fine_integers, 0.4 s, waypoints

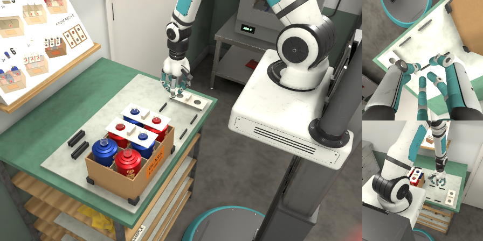R 469 -110 168, -1 1 -100, 100 0 -1, 21, tips 0 -20 146, 35 -11 147, 11 14 146, -11 14 147, -35 -11 147. Base. Camera 42 810 967, 28 -67 -69, -89 -44 6
46873,-10998,16820,-22203,-22105,18,2137,0,-1997,14649,3466,-1115,14686,1089,1445,14622,-1083,1436,14655,-3496,-1145,14679,0,0,0

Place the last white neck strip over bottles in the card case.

46242,-24111,7810,-22252,-22145,85,2135,0,-2007,14649,3449,-1156,14718,1097,1455,14620,-1097,1439,14653,-3464,-1114,14741,0,-1,1
